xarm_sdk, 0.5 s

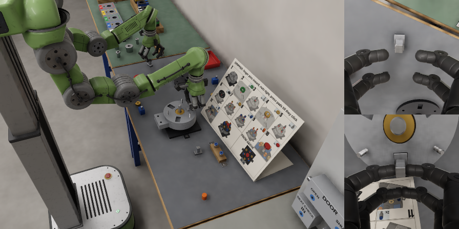R 574 -152 87, 0 0 -100, 2 100 0, 7, tips 18 -12 131, 18 11 131, -18 6 129, -18 -6 129. L 527 312 54, 0 0 -100, 94 33 0, 33, tips 19 25 131, 18 -25 131, -18 -25 131, -18 25 131. Base. Camera 135 -1057 1012, 25 67 -70, 94 -35 -1
right.set_servo_cartesian([573.6, -151.6, 87.1, -179.9, -0.1, 178.6])
right.set_gripper_position(47)
right.move_thumb(18.4, -12.3, 130.7)
right.move_index(18.4, 10.7, 130.6)
right.move_middle(-18.4, 5.7, 129.5)
right.move_ring(-18.4, -6.1, 129.4)
left.set_servo_cartesian([526.9, 311.6, 53.5, -180.0, 0.2, 109.4])
left.set_gripper_position(226)
left.move_thumb(18.5, 24.8, 130.9)
left.move_index(18.4, -24.6, 131.3)
left.move_middle(-18.4, -24.6, 131.0)
left.move_ring(-18.4, 24.7, 131.0)
base.move(0.0, 0.0, 0.0)

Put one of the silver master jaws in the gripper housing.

right.set_servo_cartesian([573.8, -150.8, 85.4, -179.9, -0.1, 178.6])
right.set_gripper_position(0)
right.move_thumb(18.4, -6.5, 127.0)
right.move_index(18.4, 1.0, 125.4)
right.move_middle(-18.4, -0.9, 125.7)
right.move_ring(-18.4, 0.9, 125.5)
left.set_servo_cartesian([527.0, 311.6, 53.5, -180.0, 0.2, 109.4])
left.set_gripper_position(228)
left.move_index(18.4, -24.7, 131.2)
left.move_middle(-18.4, -24.2, 130.9)
left.move_ring(-18.4, 24.9, 130.9)
base.move(0.1, 0.0, 0.0)
